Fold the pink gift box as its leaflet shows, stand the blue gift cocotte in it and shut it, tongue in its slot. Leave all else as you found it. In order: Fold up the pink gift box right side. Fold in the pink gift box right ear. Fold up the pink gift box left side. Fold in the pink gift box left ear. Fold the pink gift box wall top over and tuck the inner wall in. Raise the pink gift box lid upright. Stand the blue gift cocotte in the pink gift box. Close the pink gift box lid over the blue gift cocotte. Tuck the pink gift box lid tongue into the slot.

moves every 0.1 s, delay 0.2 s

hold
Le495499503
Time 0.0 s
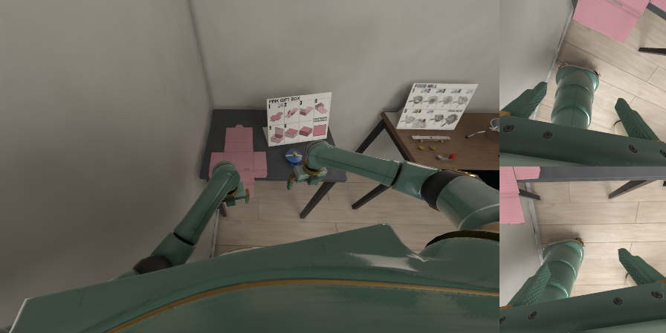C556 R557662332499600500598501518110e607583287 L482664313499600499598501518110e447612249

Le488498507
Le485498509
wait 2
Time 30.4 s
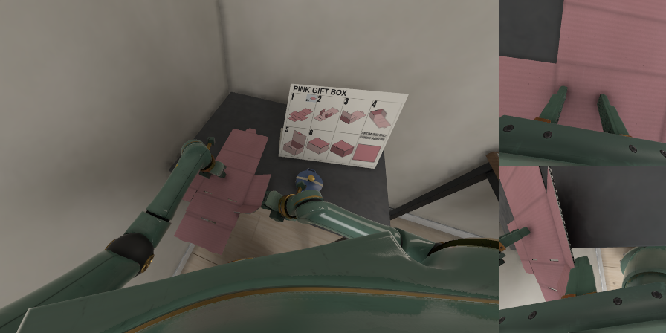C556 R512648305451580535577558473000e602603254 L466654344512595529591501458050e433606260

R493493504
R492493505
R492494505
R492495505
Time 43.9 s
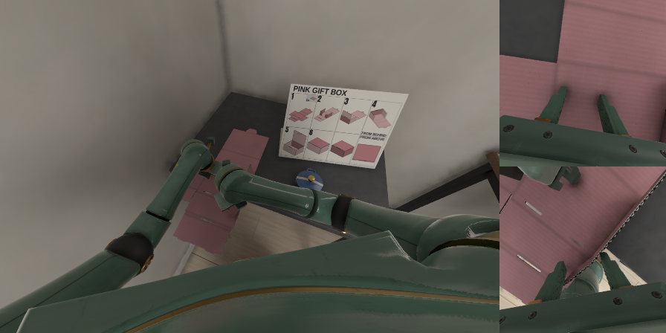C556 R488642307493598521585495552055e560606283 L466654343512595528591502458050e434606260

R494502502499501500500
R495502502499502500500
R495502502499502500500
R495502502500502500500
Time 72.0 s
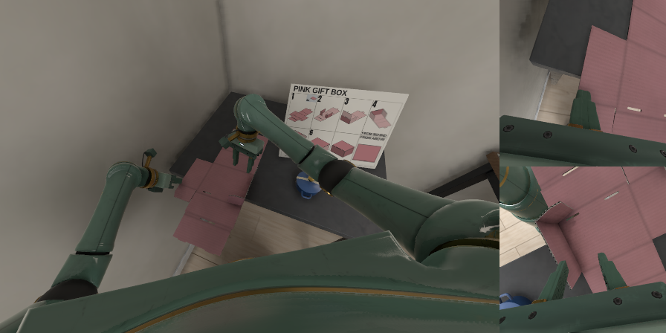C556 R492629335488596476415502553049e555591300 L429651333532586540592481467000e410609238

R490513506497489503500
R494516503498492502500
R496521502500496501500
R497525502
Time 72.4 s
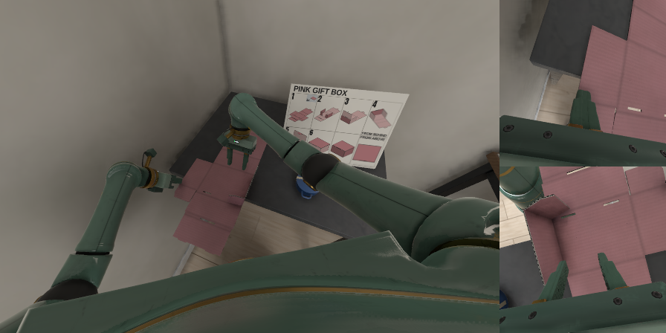C556 R487634339489594468407502537049e544587302 L430651332532586540592481467000e410609238

R498527501
R499528500
R500526499
R500523499
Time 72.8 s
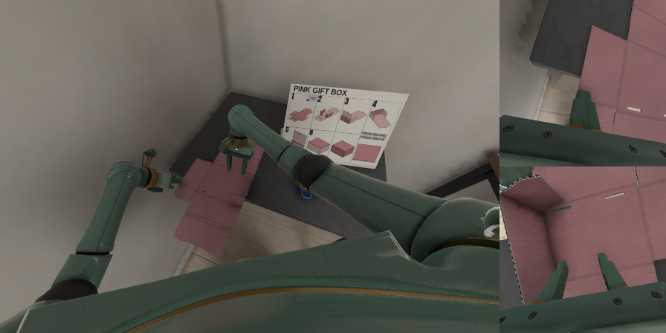C556 R486645340489594467406501535049e539587301 L430651333532586540592481467000e410609238

R500514500
hold
hold
hold
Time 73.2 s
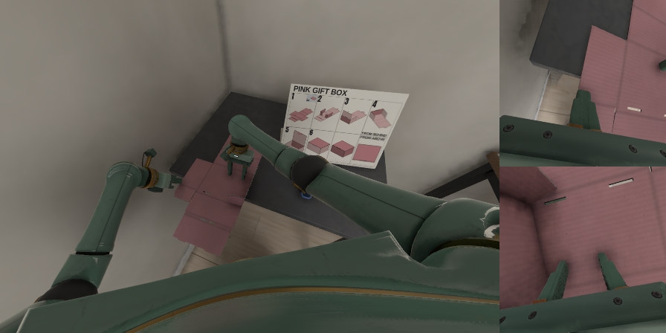C556 R486653339489594467406501535049e536587300 L430651333532586540592481467000e410609238

R501501500
R500505500
R500509500
R500510499
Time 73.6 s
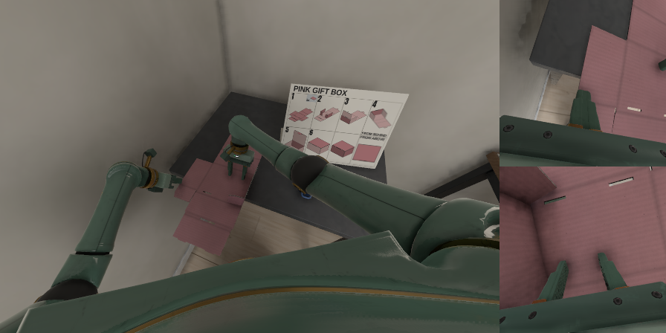C556 R486653340489594468406501535049e536587300 L429651333532586540592481467000e410609238

hold
R500509499
R501508499
R503507498
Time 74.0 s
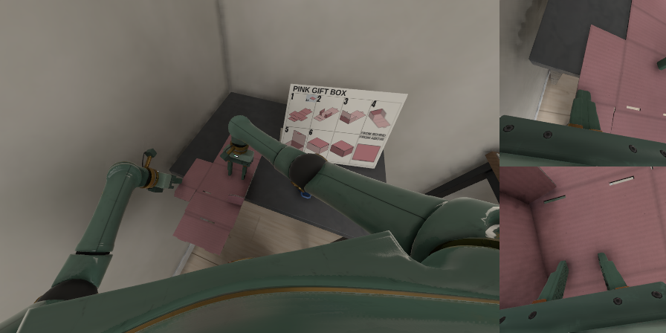C556 R486654340489594468406501535049e535586301 L429651333532586540592481467000e410609239

R505507497
R508507496
R510507495
R511507495
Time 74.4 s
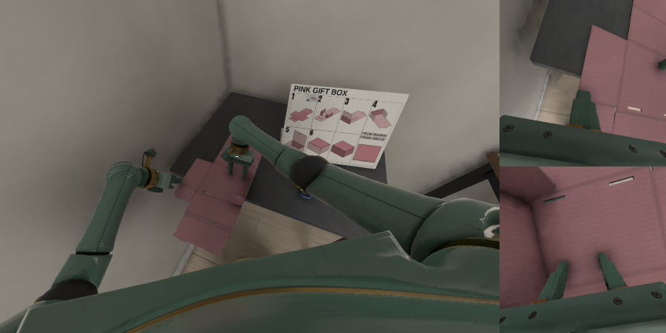C556 R487654340489594468406500535049e537587300 L430651333532586540592481467000e410609238

R511508496
R510508496499500500503
R511508495499500500503
R511508495
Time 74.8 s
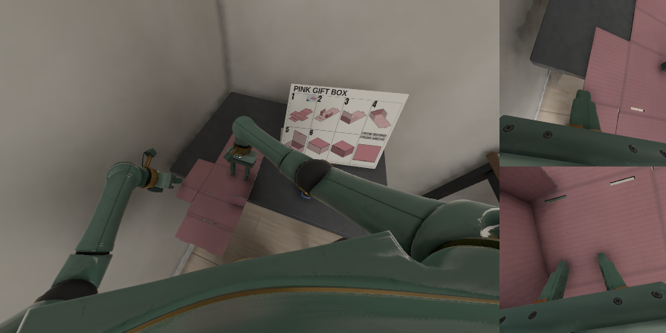C556 R489654339488594468406500535049e541590299 L430651333532586540592481467000e410609238

R510509496
R508509496
R507509497
hold
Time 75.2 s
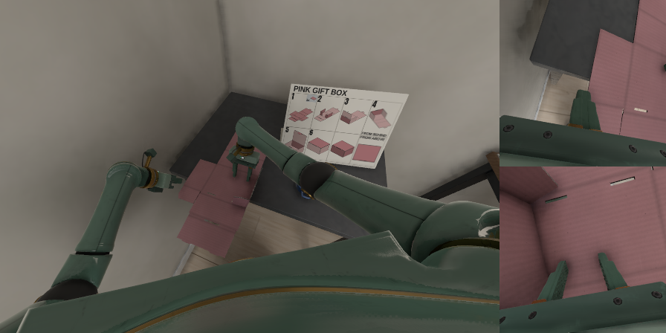C556 R491654338488594468406500535050e543591299 L430651333532586540592481467000e410609238

R506509497500500499500
hold
hold
L501504502500500498500
L502508504499500496500
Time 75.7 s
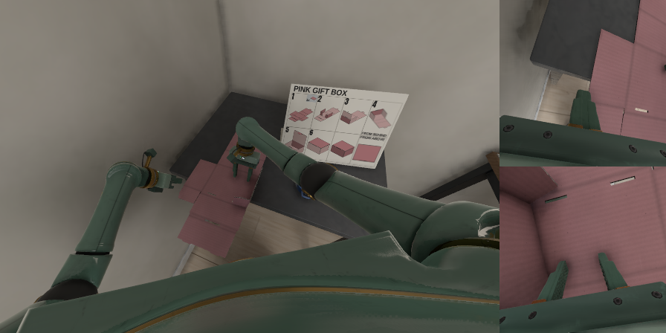C556 R491654338488594468406500535050e543592298 L430651333532586540592481467000e410609238

L503510505499501495500
L502510505499501495500
L502510504499500496500
L503510504499500496500
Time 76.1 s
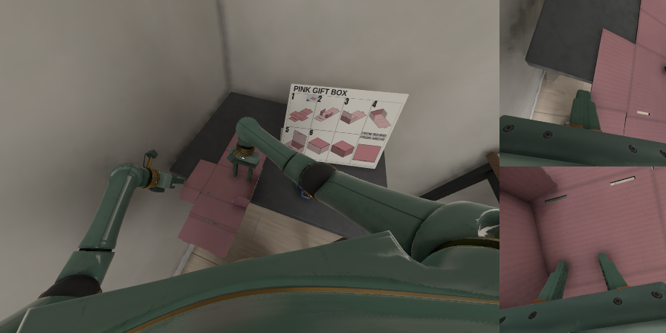C556 R491654338488594468406500535050e543592298 L430655334539584539590474466000e411609241

L505509502498500496500
L507508501498500496500
L509508500499500496500
L508507500499500496500
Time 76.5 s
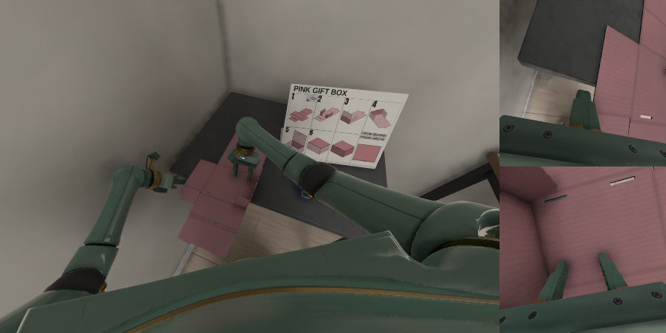C556 R492654338488594468406500535050e543592298 L432659335544582537588468467000e413608243

L505504500
L503503500
hold
hold
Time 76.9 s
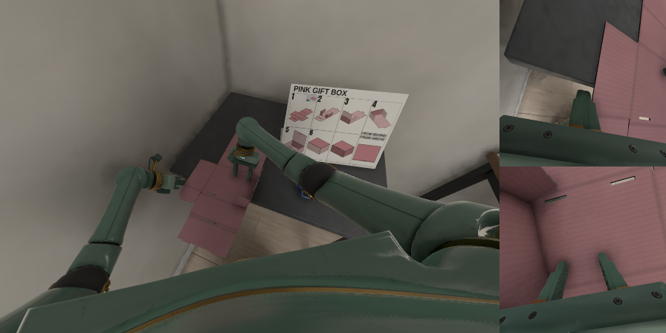C556 R492654338488594468406500535050e543592298 L434661336547581536587464467000e414609244

L503501499499500500500
L504499498
L504496498
L503494500
R504508498 L503493500
